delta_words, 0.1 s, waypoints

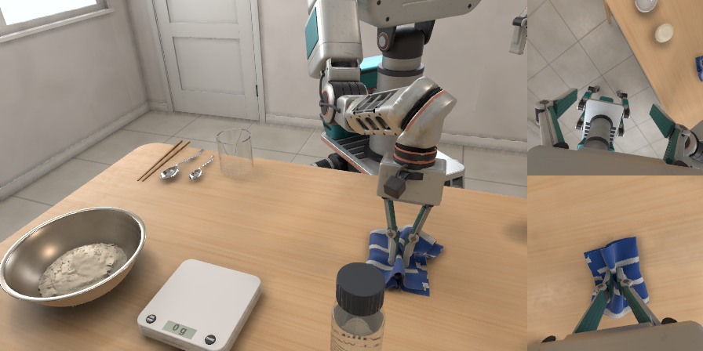R 207 510 546, -6 99 -14, -92 0 39, 8. L 565 250 862, 0 100 0, -93 0 -37, 144. Camera 534, -3 52 86, 100 7 0

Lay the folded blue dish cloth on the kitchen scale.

R left 1 up 57 near 3 tipaway 0 close 1 L right 0
